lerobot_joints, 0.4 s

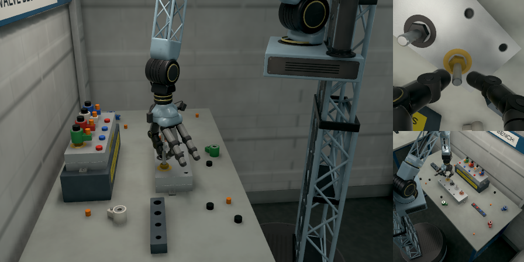R joints -33 51 9 117 -31 14 -79, 479 364 126, 0 0 -100, -85 53 0, 20, tips 0 -23 175, 30 125 157, 0 21 178, -30 124 157. Torso joints 767. Base. Camera 123 1445 684, 20 -90 -39, -97 -23 1
{"j1.pos": -33.1, "j2.pos": 50.7, "j3.pos": 9.3, "j4.pos": 117.1, "j5.pos": -30.9, "j6.pos": 14.3, "j7.pos": -78.9, "grip.pos": 13, "thumb_x.pos": 0.0, "thumb_y.pos": -22.6, "thumb_z.pos": 175.5, "index_x.pos": 30.3, "index_y.pos": 124.7, "index_z.pos": 157.0, "middle_x.pos": 0.0, "middle_y.pos": 20.9, "middle_z.pos": 178.1, "ring_x.pos": -30.3, "ring_y.pos": 124.4, "ring_z.pos": 156.9, "t1.pos": 767.4, "forward.pos": 0.0, "left.pos": 0.0, "turn_left.pos": 0.0}

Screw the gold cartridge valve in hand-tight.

{"j1.pos": -24.9, "j2.pos": 52.3, "j3.pos": 18.6, "j4.pos": 117.1, "j5.pos": -50.6, "j6.pos": 18.6, "j7.pos": -115.1, "grip.pos": 13, "thumb_x.pos": 0.0, "thumb_y.pos": -23.0, "thumb_z.pos": 175.6, "index_x.pos": 30.3, "index_y.pos": 124.4, "index_z.pos": 157.5, "middle_x.pos": 0.0, "middle_y.pos": 21.3, "middle_z.pos": 177.3, "ring_x.pos": -30.3, "ring_y.pos": 124.1, "ring_z.pos": 157.6, "t1.pos": 768.1, "forward.pos": 0.1, "left.pos": 0.0, "turn_left.pos": 0.0}
